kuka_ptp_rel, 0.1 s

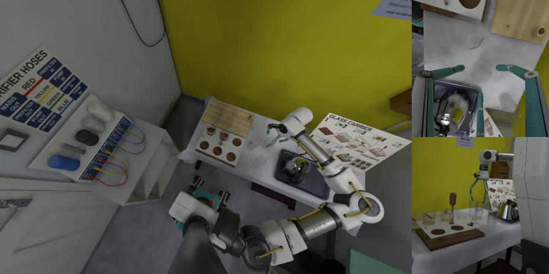R joints 108 45 -99 107 97 -87 73, 609 -193 130, 0 0 -100, 98 -21 0, 88, tips 0 -51 199, 44 25 199, -43 25 200. Torso joints 255. Base. Camera 135 19 994, 31 18 -93, 48 -88 -1

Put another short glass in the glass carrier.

PTP_REL {A1 -0.81, A2 -0.12, A3 -0.31, A4 -0.23, A5 -0.76, A6 0.67, A7 -0.10}
GRIP(88.6)
